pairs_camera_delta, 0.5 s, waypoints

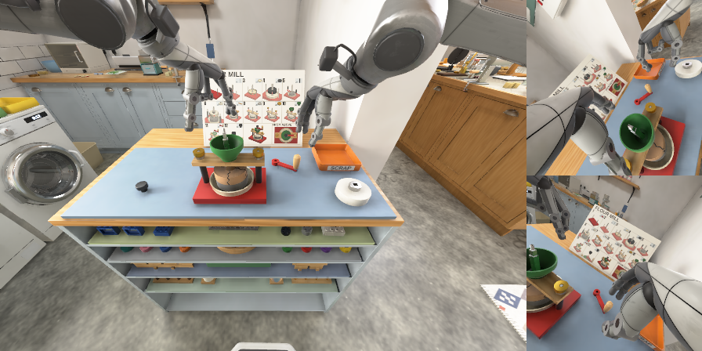R 108 -103 431, -19 75 64, -15 -66 73, 48, tips 13 19 134, 26 82 136, 7 83 135, -11 43 72. L -116 -134 403, 0 78 63, -55 53 -65, 104, tips 9 10 133, 26 -113 135, 7 -113 135, -11 -44 71. Camera 384, 0 -77 -63

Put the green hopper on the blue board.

R: position x=-11 y=-3 z=-11 rotation rx=-0.3 ry=-0.9 rz=-15.1 thumb thumb_x=+0 thumb_y=+0 thumb_z=+0 middle middle_x=+0 middle_y=+0 middle_z=+0 ring ring_x=+0 ring_y=+0 ring_z=+1 | L: position x=+23 y=+11 z=+8 rotation rx=+0.0 ry=-1.7 rz=-1.2 thumb thumb_x=+0 thumb_y=+0 thumb_z=+0 index index_x=+0 index_y=+0 index_z=+0 middle middle_x=+0 middle_y=+0 middle_z=+0 ring ring_x=+0 ring_y=+0 ring_z=+0
